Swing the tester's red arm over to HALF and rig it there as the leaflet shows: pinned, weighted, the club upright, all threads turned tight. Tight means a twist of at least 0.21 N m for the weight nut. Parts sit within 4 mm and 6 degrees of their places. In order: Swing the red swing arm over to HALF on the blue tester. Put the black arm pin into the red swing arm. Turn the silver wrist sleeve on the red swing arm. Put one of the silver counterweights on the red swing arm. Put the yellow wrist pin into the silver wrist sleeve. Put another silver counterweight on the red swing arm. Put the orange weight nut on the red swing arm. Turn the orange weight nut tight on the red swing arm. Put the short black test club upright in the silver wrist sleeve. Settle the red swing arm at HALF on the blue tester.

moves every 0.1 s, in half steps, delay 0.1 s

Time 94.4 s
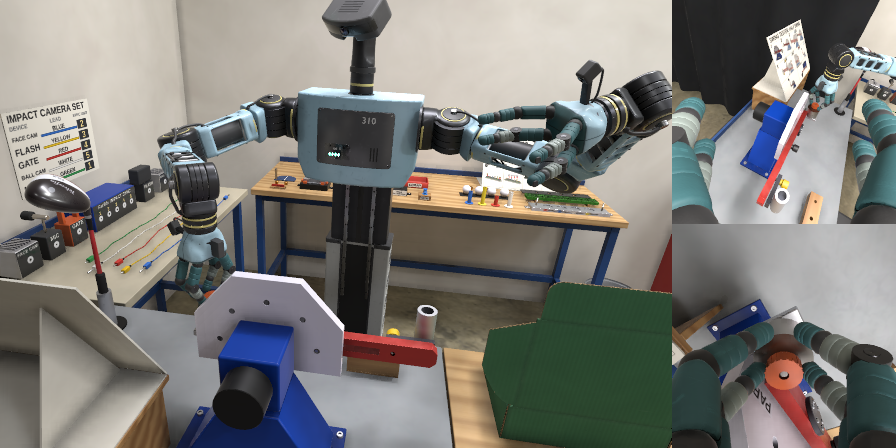C523 R444615430500600500568500573013t519485630i519514630m481521632r481479632e414564501 L565534405406530482475481595112t518566631i519434631m481434631r481566631e627558479

R517502516498648500500t500523487i500466477m500459474r500542473
R522500513498652500500t500517490i500475482m500459473r500542473
R523500507498652500500i500479484m500459473r500542472e512512492
R522500501500652500500e517510489
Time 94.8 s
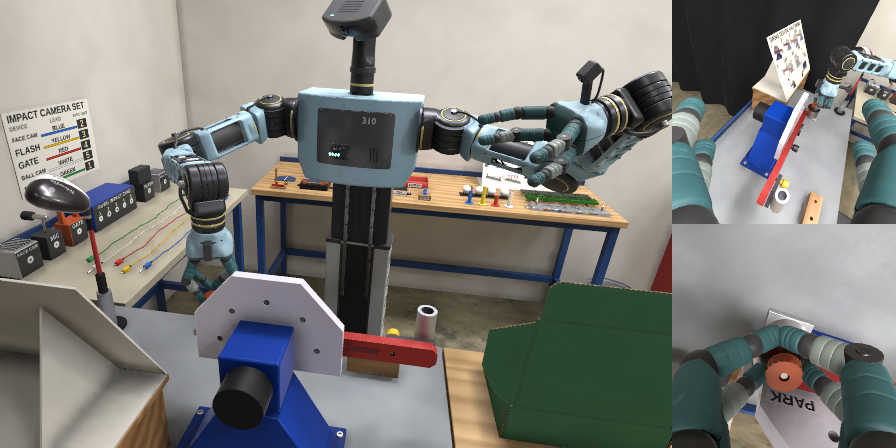C523 R447615432500600499600500497000t519492626i519502624m481520631r481480631e415567502 L565534405406530482475481595112t518566631i519434631m481434631r481566631e627558479

R521502497500646500500e520508486
R515502497500606498500
hold
hold
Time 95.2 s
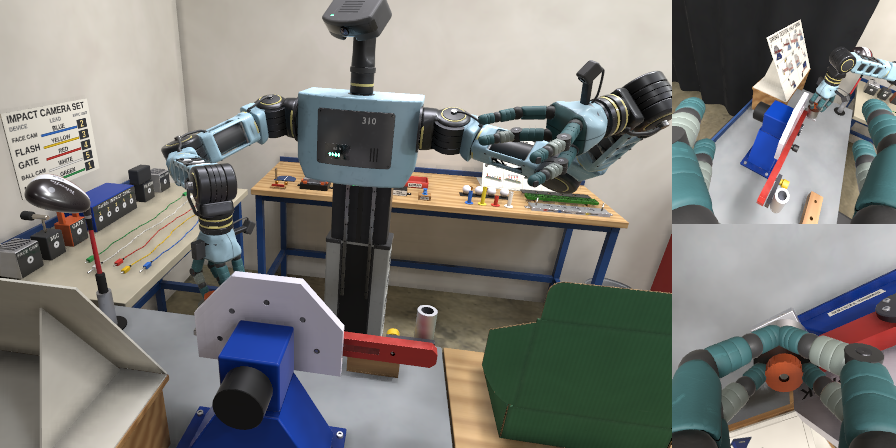C523 R449615431500600500577500437000t519492626i519502624m481520631r481480631e417568500 L565534405406530482475481595112t518566631i519434631m481434631r481566631e627558479

R499500504500506500500
hold
Rr500541473
hold
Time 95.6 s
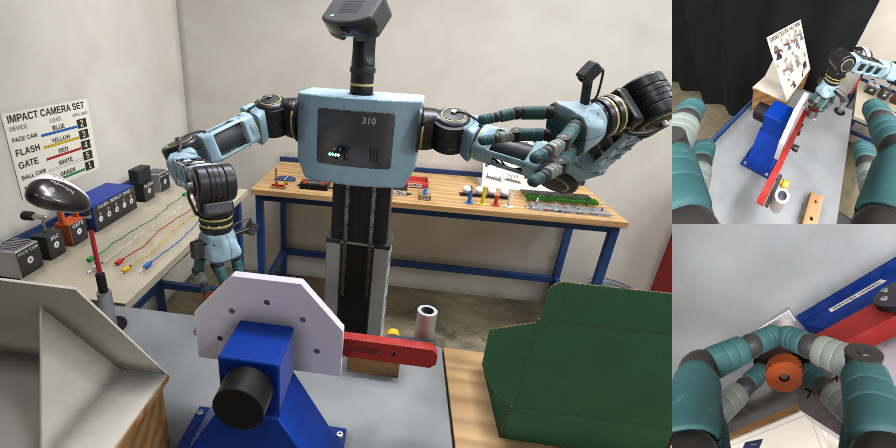C523 R449615431499600499575500434000t519492626i519502624m481520631r481480631e417568500 L565534405406530482475481595112t518566631i519434631m481434631r481566631e627558479

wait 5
R499502506t500512494i500482488m500462477r500538477
R497504505500492500500t500501500i500497498m500477490r500523489
R492502508500450500500t500487504i500516505m500498498r500502498
R485498511500404500500t500483505i500523507m500505500r500494500
R477498511500368498500m500506500r500494500
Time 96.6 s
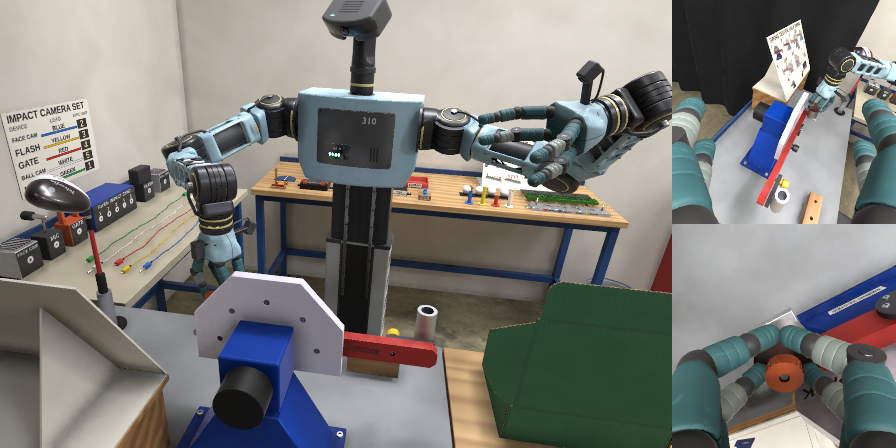C523 R449615431499600499588500452013t519483629i519512628m481522630r481478630e416568501 L566534405406530482475481595112t518566631i519434631m481434631r481566631e627558479

R473496508500352498500m500505501r500494501
R473496500500348500500r500497501
R477496495500348500500m500501500r500499500
R479496491502348500500t500499500m500499500r500501500e501480494
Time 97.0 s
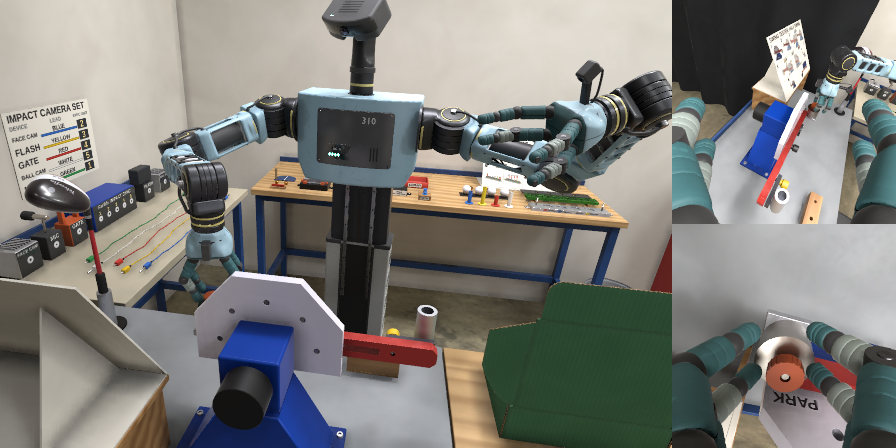C523 R445615431501600500594499535033t519475631i519525631m481527631r481473631e414566502 L565534405406530482475481595112t518566631i519434631m481434631r481566631e627558479

R482496488500356500500t500506500i500494500m500494500r500506500
R486498491500396502500t500512500i500488500m500488500r500512500
R493500496500450502500m500488500r500512500
R501500506500526502500t500502499i500495498m500495498r500505498
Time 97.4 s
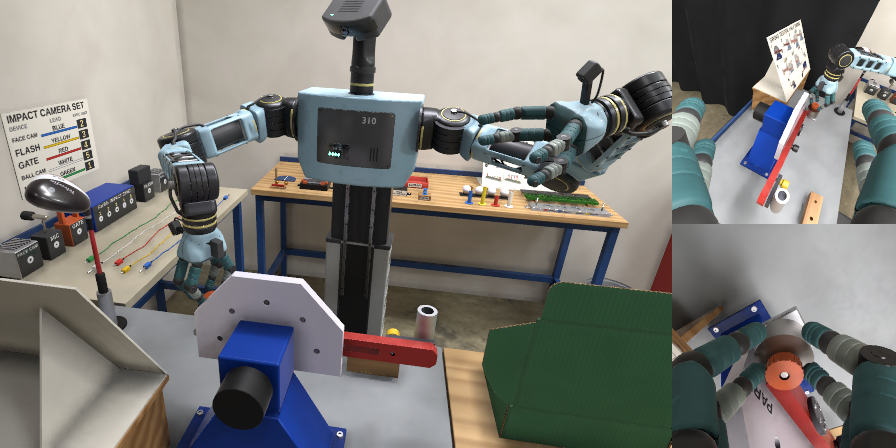C523 R443615429500600501554499584016t519484631i519517631m481522632r481478632e414564501 L565534405406530482475481595112t518566631i519434631m481434631r481566631e627558480

R509502514498588500500t500507495i500485492m500480491r500519491
R515504516498630500500t500515490i500473483m500466481r500533481
R519502515498648500500t500522486i500466476m500458473r500542473
R522502511500652500500t500516491i500476483e510510494
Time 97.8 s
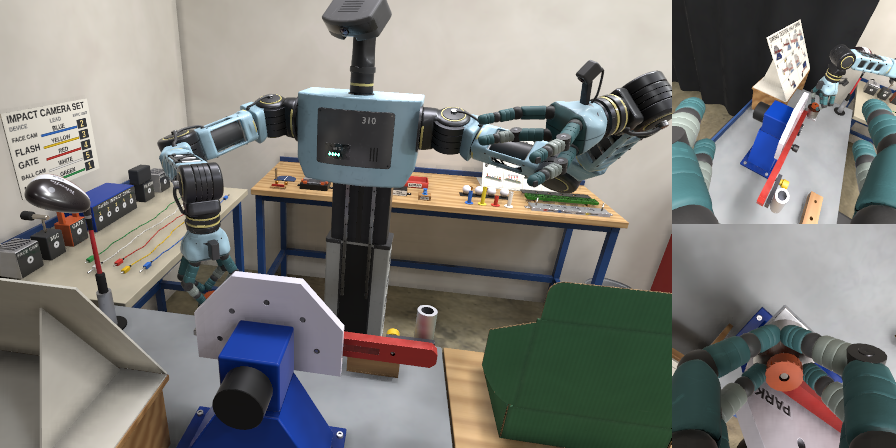C523 R445615431500600499592500540000t519492626i519502624m481521631r481480630e414566502 L565534405406530482475481595112t518566631i519434631m481434631r481566631e627558479

R523502507500652500500i500479485m500458473
R522502501500652500500r500541474
R521502497500646500500t500514493i500480486m500459475
R515502497500606498500t500507497i500489493m500468483r500532483
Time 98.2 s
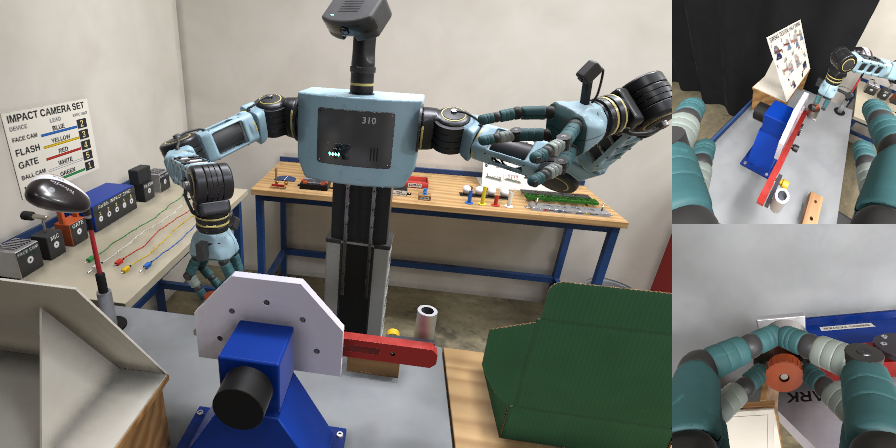C523 R448615431499600499590501456000t519492626i519502624m481520630r481480630e416568501 L566534405406530482475481595112t518566631i519434631m481434631r481566631e627558480

R506502499498550498500t500494503i500507504m500488496r500512496
R495500505500474498500t500484505i500522507m500503500r500496500
R485496511500410500500t500483505i500523507m500505501r500494501
R477496511500370500500m500506501e484482507
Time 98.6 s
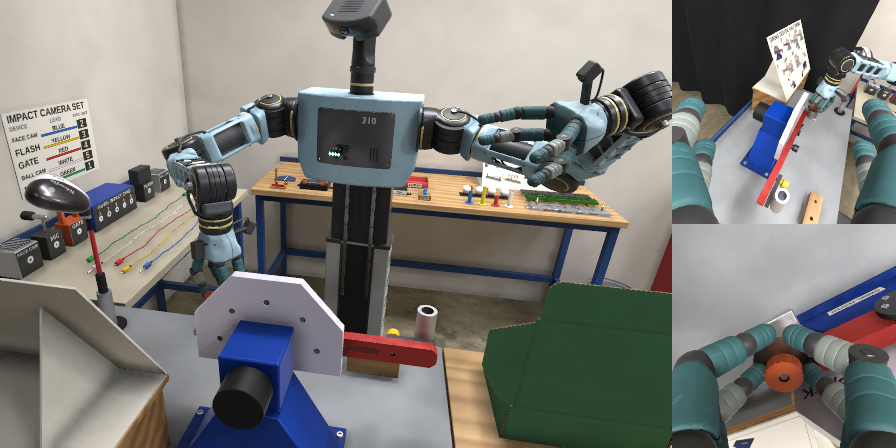C523 R449615431500600499588500452020t519480630i519516629m481523631r481477631e416568501 L565534405406530482475481595112t518566631i519434631m481434631r481566631e627558480

R474496506500352500500t500495501r500496501
R473496502500348500500m500502500r500499500
R474496496500348500500
R477498493502346500500m500499500
